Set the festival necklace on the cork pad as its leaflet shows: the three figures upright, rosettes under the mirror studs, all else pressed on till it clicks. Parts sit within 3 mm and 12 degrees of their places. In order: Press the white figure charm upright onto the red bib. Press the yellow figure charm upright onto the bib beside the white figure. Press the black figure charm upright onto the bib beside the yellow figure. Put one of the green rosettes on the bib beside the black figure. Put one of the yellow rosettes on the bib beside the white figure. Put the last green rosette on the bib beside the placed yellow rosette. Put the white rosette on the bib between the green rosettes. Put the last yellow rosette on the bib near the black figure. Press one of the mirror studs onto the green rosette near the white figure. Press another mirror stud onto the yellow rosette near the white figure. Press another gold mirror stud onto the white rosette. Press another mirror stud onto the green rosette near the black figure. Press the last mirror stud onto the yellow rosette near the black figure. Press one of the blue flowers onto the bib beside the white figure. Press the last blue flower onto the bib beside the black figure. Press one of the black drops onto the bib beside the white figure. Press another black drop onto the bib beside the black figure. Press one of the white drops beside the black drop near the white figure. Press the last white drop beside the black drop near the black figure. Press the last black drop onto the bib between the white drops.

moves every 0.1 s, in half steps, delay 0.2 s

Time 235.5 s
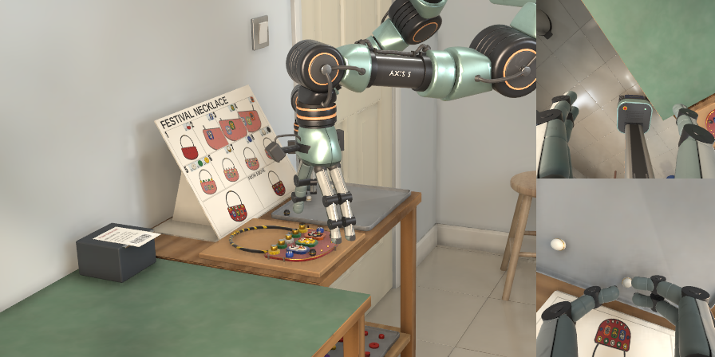C517 R522669777501600500497500400014t500484629i512515631m488515630e586563770 L518614576500600500459500591126t500575645i512426647m488426647e594561599

R504520500
R502518498
R502514498
R500506498
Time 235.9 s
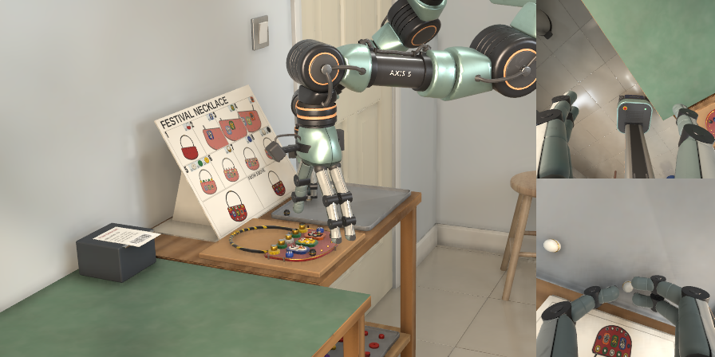C517 R522672777501600500497500400014t500484629i512515631m488515630e585565767 L518614576500600500459500591126t500575645i512426647m488426647e594561599

hold
R504498500
hold
hold
